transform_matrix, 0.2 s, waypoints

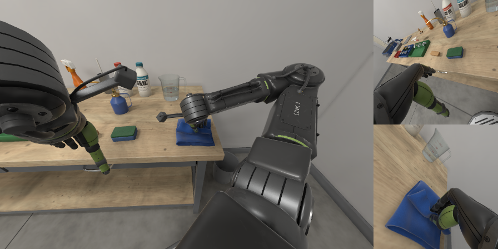R 335 -396 42, -2 -24 -97, 68 -71 16, 1, tips 15 32 124, 22 48 125, 3 48 127, -12 47 121, -28 49 110. L 357 -55 166, 0 0 -100, -100 0 0, 96, tips 15 12 123, 21 -106 124, 4 -106 125, -13 -107 122, -28 -104 102. Head -47 39. Camera 79 -65 395, 53 -57 -63, -73 -68 0
right matrix: 0.729 0.684 -0.024 0.335 0.660 -0.712 -0.240 -0.396 -0.181 0.159 -0.970 0.042; gripper: 0.001; thumb: 0.015 0.032 0.124; index: 0.022 0.048 0.125; middle: 0.003 0.048 0.127; ring: -0.012 0.047 0.121; little: -0.028 0.049 0.110
left matrix: 0.000 -1.000 -0.001 0.357 -1.000 0.000 0.002 -0.055 -0.002 0.001 -1.000 0.166; gripper: 0.096; thumb: 0.015 0.012 0.123; index: 0.021 -0.106 0.124; middle: 0.004 -0.106 0.125; ring: -0.013 -0.107 0.122; little: -0.028 -0.104 0.102
head: -0.823 0.678

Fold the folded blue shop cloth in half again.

right matrix: 0.730 0.682 -0.056 0.333 0.659 -0.723 -0.208 -0.396 -0.182 0.115 -0.977 0.051; gripper: 0.000; thumb: 0.021 0.076 0.100; index: 0.018 0.024 0.111; middle: 0.005 0.035 0.118; little: -0.028 0.050 0.110
left matrix: 0.000 -1.000 0.000 0.357 -1.000 0.000 0.001 -0.055 -0.001 0.000 -1.000 0.165
